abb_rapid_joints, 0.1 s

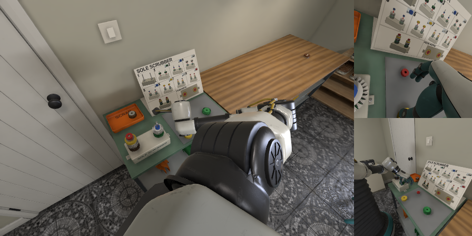R joints -38 59 122 6 -73 97, 290 -468 122, 0 0 -100, 55 -83 0, 67, tips 15 6 125, 23 87 126, 6 88 126, -10 40 66, -21 39 60. Torso joints 455. Base. Head -57 52. Camera 30 -69 750, 33 -51 -79, -84 -54 0
MoveAbsJ [-38.2,59.0,122.0,6.0,-72.7,97.4], vmax, fine, tool0;
g_MoveTo 66.9;
Set_thumb [15.1,5.7,124.6];
Set_index [23.5,87.3,125.5];
Set_middle [6.2,87.8,125.5];
Set_ring [-9.8,39.8,65.8];
Set_little [-21.1,38.8,59.7];
Set_torso [455.4];
Set_base [0.0,0.0,0.0];
Set_head [-57.2,52.2];

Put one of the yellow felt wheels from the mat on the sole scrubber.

MoveAbsJ [-40.4,50.5,118.6,-0.6,-73.2,100.2], vmax, fine, tool0;
g_MoveTo 67.3;
Set_thumb [15.2,5.7,124.6];
Set_middle [6.1,88.4,125.5];
Set_ring [-9.9,39.8,65.6];
Set_little [-20.8,38.7,59.8];
Set_base [-0.1,-0.1,0.0];
Set_head [-57.0,52.2];
